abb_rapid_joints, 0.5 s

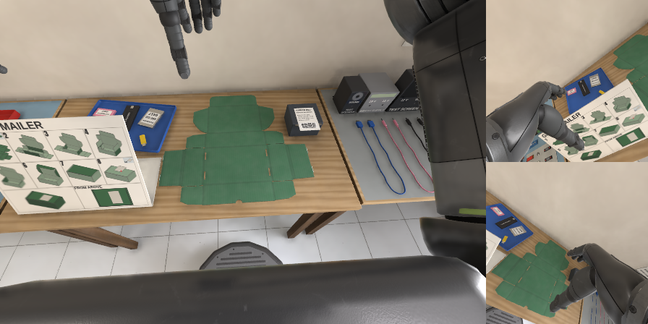R joints 112 5 -65 100 78 -115 90, 364 62 1254, 0 0 -100, 100 0 0, 96, tips 15 -12 123, 21 106 124, 4 106 125, -13 107 122, -28 104 102. L joints 20 94 8 108 91 -79 19, 393 459 1175, 0 0 -100, -100 0 0, 96, tips 15 12 123, 21 -106 124, 4 -106 125, -13 -107 122, -28 -104 102. Torso joints 329. Base. Head -3 58. Camera 68 -1 1405, 52 -3 -85, -6 -100 0
T_ROB_R: MoveAbsJ [112.4,4.6,-65.3,100.4,77.7,-115.2,89.6], vmax, fine, tool0;
T_ROB_R: g_MoveTo 96.0;
T_ROB_R: Set_thumb [14.9,-11.9,123.1];
T_ROB_R: Set_index [21.1,105.6,124.2];
T_ROB_R: Set_middle [3.9,106.2,125.3];
T_ROB_R: Set_ring [-12.6,106.7,121.6];
T_ROB_R: Set_little [-28.2,104.3,102.2];
T_ROB_L: MoveAbsJ [20.1,94.4,8.2,108.2,90.8,-79.3,19.0], vmax, fine, tool0;
T_ROB_L: g_MoveTo 96.0;
T_ROB_L: Set_thumb [15.0,12.0,123.1];
T_ROB_L: Set_index [21.1,-105.7,124.2];
T_ROB_L: Set_middle [4.0,-106.2,125.3];
T_ROB_L: Set_ring [-12.6,-106.9,121.5];
T_ROB_L: Set_little [-28.2,-104.4,102.2];
Set_torso [328.8];
Set_base [0.0,0.0,0.0];
Set_head [-3.3,57.5];

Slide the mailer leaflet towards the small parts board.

T_ROB_R: MoveAbsJ [112.4,4.6,-65.3,100.3,77.7,-115.2,89.5], vmax, fine, tool0;
T_ROB_L: MoveAbsJ [0.1,106.9,12.3,100.4,101.1,-67.3,14.5], vmax, fine, tool0;
T_ROB_L: g_MoveTo 85.5;
T_ROB_L: Set_thumb [15.0,1.7,124.2];
T_ROB_L: Set_index [21.1,-95.9,125.3];
T_ROB_L: Set_middle [4.0,-95.4,125.3];
T_ROB_L: Set_ring [-12.6,-96.0,121.6];
T_ROB_L: Set_little [-28.1,-97.1,105.9];
Set_base [0.0,-0.1,0.0];
Set_head [-3.5,57.7];
